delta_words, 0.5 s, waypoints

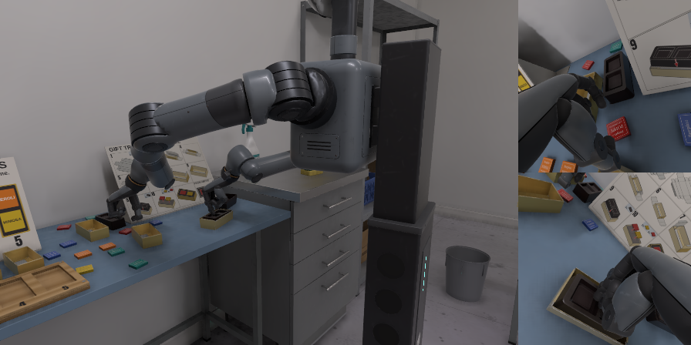R -165 385 1162, 0 100 0, -89 0 45, 0, tips 24 44 81, 23 46 123, 6 44 75, -13 40 67. L -447 387 1085, 0 100 -1, 98 0 -22, 27, tips 17 -16 108, 27 -76 109, 6 -44 75, -13 -40 67. Base. Camera 1229, 0 21 98, 100 2 0

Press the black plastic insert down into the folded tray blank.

R up 29 tipaway 0t501499500i500501501m500500500r500500500 L right 0 open 1t500500500i500500500m500501499r500500500 B500500500
